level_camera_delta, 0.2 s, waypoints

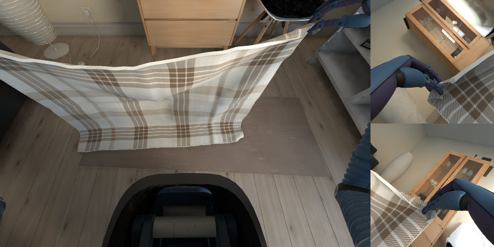R 399 235 442, -56 61 56, -42 -79 45, 5, tips 16 32 145, 14 53 144, 5 53 143, -10 45 138. L -755 241 403, 29 69 66, -28 72 -64, 8, tips 13 -23 144, 24 -45 144, 5 -46 144, -10 -41 137. Camera 981, 1 91 42, 100 -1 0

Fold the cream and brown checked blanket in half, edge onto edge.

R501549541495507496495t502534493i504477488m500489494r500499499 L499550540497497502492t504460495i494521488m500512492r500503498
